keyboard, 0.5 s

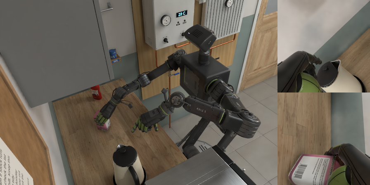R -330 1018 1011, -58 79 19, -32 -1 -95, 68, tips 15 8 125, 21 91 126, 5 92 126, -12 93 122, -28 103 103. L -43 782 689, -26 96 -7, 94 27 22, 72, tips 15 13 123, 15 -106 124, 6 -44 74, -10 -40 66, -22 -39 59. Base. Camera 2002, -6 62 78, 100 9 0

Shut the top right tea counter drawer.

R> f6 x15 L> x1
